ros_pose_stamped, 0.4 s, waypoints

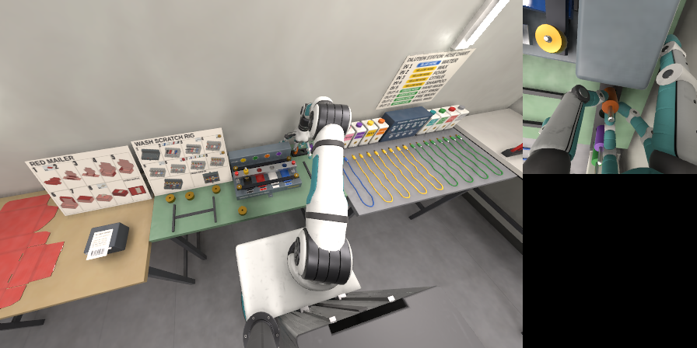R 688 -227 61, 1 9 -100, 72 -69 -6, 21, tips 0 -17 146, 100 -32 140, 11 15 146, -11 15 146, -99 -32 140. Base. Head -14 54. Camera 14 167 837, 56 -14 -81, -25 -97 0
pose: {position: {x: 0.6876, y: -0.2269, z: 0.0606}, orientation: {x: -0.919, y: -0.392, z: -0.021, w: 0.041}}
gripper: {position: 0.0207}
thumb: {thumb_x: 0.0000, thumb_y: -0.0174, thumb_z: 0.1456}
index: {index_x: 0.0996, index_y: -0.0322, index_z: 0.1397}
middle: {middle_x: 0.0110, middle_y: 0.0154, middle_z: 0.1461}
ring: {ring_x: -0.0109, ring_y: 0.0152, ring_z: 0.1460}
little: {little_x: -0.0993, little_y: -0.0324, little_z: 0.1399}
base: {forward: 0.0000, left: 0.0000, turn_left: 0.000}
head: {pan: -0.250, tilt: 0.950}

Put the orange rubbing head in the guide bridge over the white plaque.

pose: {position: {x: 0.6874, y: -0.2275, z: 0.0718}, orientation: {x: -0.919, y: -0.392, z: -0.021, w: 0.041}}
gripper: {position: 0.0061}
thumb: {thumb_x: 0.0000, thumb_y: -0.0044, thumb_z: 0.1379}
index: {index_x: 0.0936, index_y: -0.0302, index_z: 0.1437}
middle: {middle_x: 0.0035, middle_y: 0.0050, middle_z: 0.1396}
ring: {ring_x: -0.0033, ring_y: 0.0047, ring_z: 0.1395}
little: {little_x: -0.0944, little_y: -0.0304, little_z: 0.1429}
base: {forward: -0.0002, left: 0.0000, turn_left: 0.000}
